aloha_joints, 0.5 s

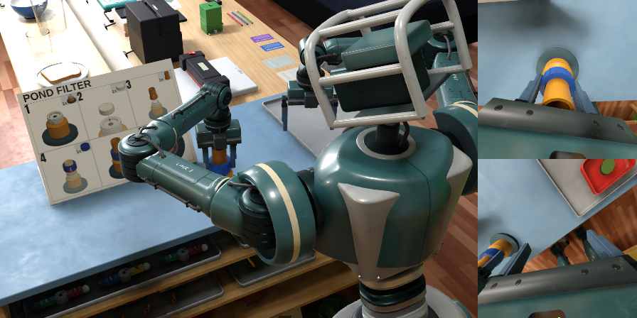R joints 104 31 -97 99 -78 89 -88, 452 -106 168, -1 0 -100, -43 -90 1, 110. L joints 89 30 -92 88 89 -88 -138, 506 126 85, 0 0 -100, -26 -96 0, 57. Torso joints 357. Base. Camera -628 575 1002, 73 -33 -60, -42 -91 -3
[1.547, 0.529, -1.598, 1.529, 1.552, -1.530, -2.408, 0.52, 1.815, 0.545, -1.684, 1.721, -1.357, 1.560, -1.532, 1.00, 0.357, 0.000, 0.000, 0.000]

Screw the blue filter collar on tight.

[1.547, 0.528, -1.598, 1.529, 1.556, -1.536, -2.426, 0.66, 1.815, 0.545, -1.684, 1.720, -1.356, 1.560, -1.533, 1.00, 0.357, 0.000, 0.000, 0.000]
